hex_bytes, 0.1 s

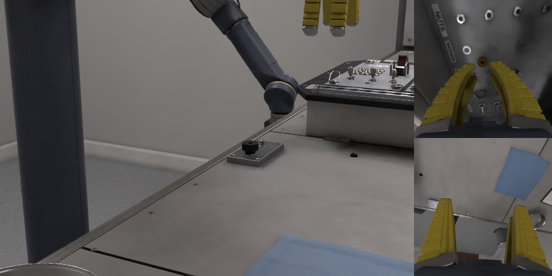R 152 73 735, 0 100 0, -33 0 -94, 110. L 218 577 1679, 3 100 1, 89 -3 -46, 29. Camera 1103, 0 27 96, 100 0 0

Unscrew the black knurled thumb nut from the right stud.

8008008008008008000027F67F874B800800800BE4
